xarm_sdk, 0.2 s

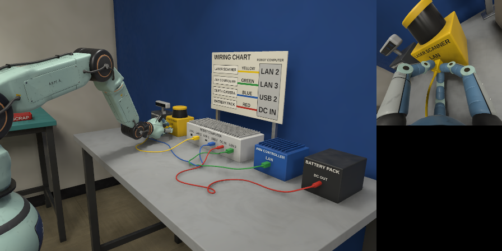R 702 408 41, 90 38 -20, -1 -44 -90, 13, tips 0 -18 145, 7 6 142, -13 11 145. Base. Camera 18 -729 381, 56 79 -24, 82 -58 0
arm.set_servo_cartesian([702.0, 407.5, 40.8, -102.5, -23.1, -62.0])
arm.set_gripper_position(80)
arm.move_thumb(0.0, -18.3, 145.2)
arm.move_index(6.8, 5.8, 142.0)
arm.move_middle(-13.0, 11.0, 145.2)
base.move(0.0, 0.0, 0.0)

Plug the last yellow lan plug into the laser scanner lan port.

arm.set_servo_cartesian([701.4, 406.7, 40.8, -102.5, -23.1, -62.0])
arm.set_gripper_position(85)
arm.move_thumb(0.0, -17.7, 145.2)
arm.move_index(6.4, 5.7, 141.9)
arm.move_middle(-14.6, 11.9, 145.2)
base.move(0.1, 0.0, 0.0)
